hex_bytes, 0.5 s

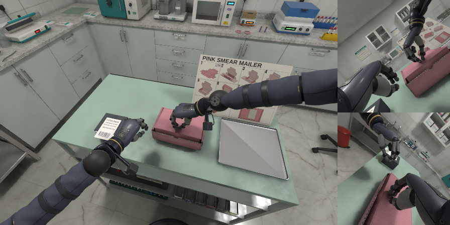R 43 539 390, -13 99 4, -95 -14 29, 4, tips 15 37 124, 24 56 125, 6 56 125, -10 40 66, -21 39 60. L -106 519 355, 27 79 55, -34 61 -71, 4, tips 15 -37 125, 24 -56 125, 6 -56 125, -10 -40 66, -22 -39 60. Base. Head 0 49. Camera 1515, 0 75 66, 100 0 0

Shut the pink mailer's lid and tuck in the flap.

80F7E289A800800800F76800800800800800800800800800800800800800800800800800800800800800F61800800800800800800800800800800800800800800800800800800800800
